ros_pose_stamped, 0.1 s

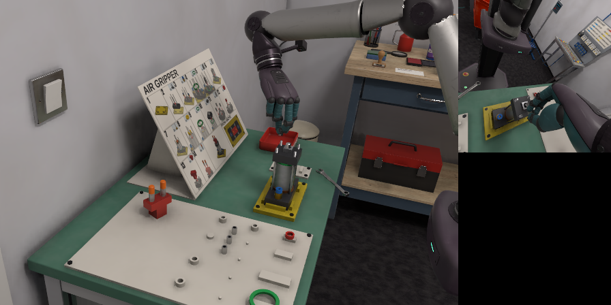R 517 -52 182, 0 0 -100, -71 71 0, 0, tips 14 39 124, 24 53 125, 6 55 124, -10 43 56, -22 42 51. Base. Camera 344 881 588, 27 -85 -46, -94 -33 6
pose: {position: {x: 0.5166, y: -0.0522, z: 0.1818}, orientation: {x: -0.382, y: 0.924, z: 0.001, w: 0.002}}
gripper: {position: 0.0000}
thumb: {thumb_x: 0.0141, thumb_y: 0.0391, thumb_z: 0.1239}
index: {index_x: 0.0244, index_y: 0.0530, index_z: 0.1254}
middle: {middle_x: 0.0056, middle_y: 0.0550, middle_z: 0.1244}
ring: {ring_x: -0.0101, ring_y: 0.0429, ring_z: 0.0561}
little: {little_x: -0.0220, little_y: 0.0420, little_z: 0.0512}
base: {forward: 0.0000, left: 0.0000, turn_left: 0.000}

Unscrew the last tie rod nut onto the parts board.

pose: {position: {x: 0.5246, y: -0.0015, z: 0.1802}, orientation: {x: -0.386, y: 0.923, z: 0.001, w: 0.002}}
thumb: {thumb_x: 0.0160, thumb_y: 0.0464, thumb_z: 0.1217}
index: {index_x: 0.0229, index_y: 0.0482, index_z: 0.1235}
middle: {middle_x: 0.0056, middle_y: 0.0526, middle_z: 0.1233}
ring: {ring_x: -0.0107, ring_y: 0.0425, ring_z: 0.0556}
little: {little_x: -0.0215, little_y: 0.0418, little_z: 0.0505}
